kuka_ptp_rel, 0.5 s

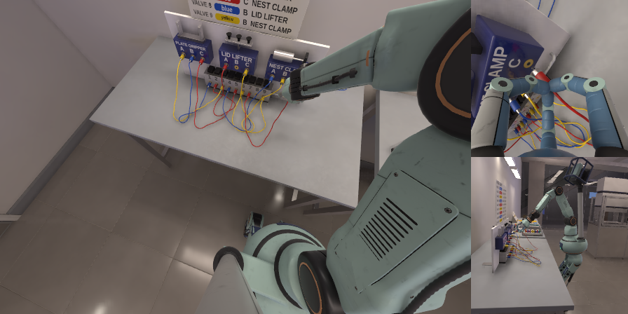R joints -21 20 115 -98 16 -68, 563 160 164, 67 1 -74, -74 -2 -67, 0, tips 0 -7 130, 8 3 134, -9 2 134. Torso joints 285. Base. Head 18 68. Camera 26 228 661, 35 12 -93, 31 -95 0

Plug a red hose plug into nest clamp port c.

PTP_REL {A1 0.71, A2 1.33, A3 -3.04, A4 8.15, A5 -1.02, A6 -9.23}
GRIP(0.0)
